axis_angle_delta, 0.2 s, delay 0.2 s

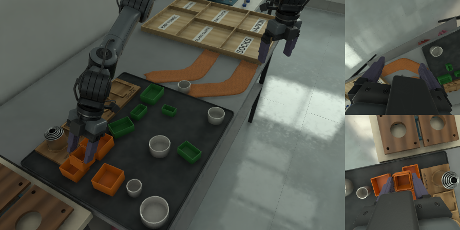R 451 -716 114, 18 -41 -89, -81 -58 11, 51. L 390 -38 231, 0 0 -100, 0 -100 0, 94. Base. Camera 992 -665 744, -65 28 -71, 39 92 0

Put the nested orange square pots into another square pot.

right position: -1.8 -3.4 -0.6; rotation: -0.60 -0.04 0.80 1.9; gripper: 4.5
left position: 0.0 0.0 0.0
base: 0.0 0.0 0.0
